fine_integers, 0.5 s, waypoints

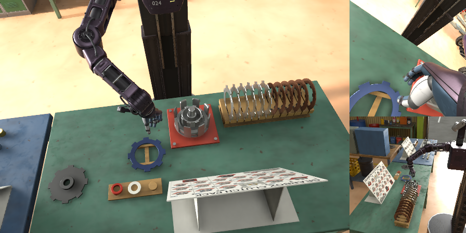R 519 -116 87, 38 -5 -92, -87 32 -38, 34, tips 12 16 104, 20 63 105, 5 63 105, -8 34 55, -18 33 50. Base. Camera 1066 -31 912, -58 1 -81, 11 99 -6
51862,-11620,8658,-16408,23066,-3889,3382,1248,1632,10443,1955,6285,10508,509,6264,10540,-835,3362,5535,-1787,3318,5007,0,0,0

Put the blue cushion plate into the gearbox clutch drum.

52649,-14705,5475,-19670,19857,-4380,3394,1310,1580,10450,1954,6303,10511,507,6282,10545,-837,3363,5541,-1766,3320,5016,13,18,1
